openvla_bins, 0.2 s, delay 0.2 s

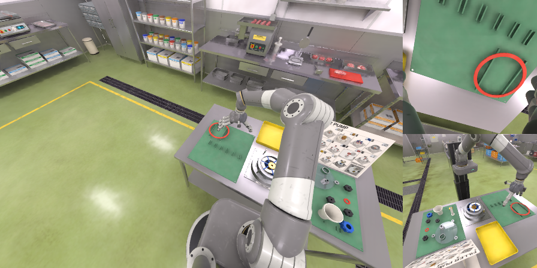R 241 -36 982, 0 61 79, -99 -13 10, 152, tips 0 -113 161, 30 112 164, 0 111 164, -30 112 164. Base. Camera 911, 0 -60 -80

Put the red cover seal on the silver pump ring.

108 112 144 128 128 128 255 128 128 128 128 128 128 128 128 128 128 128 128 128 128 128
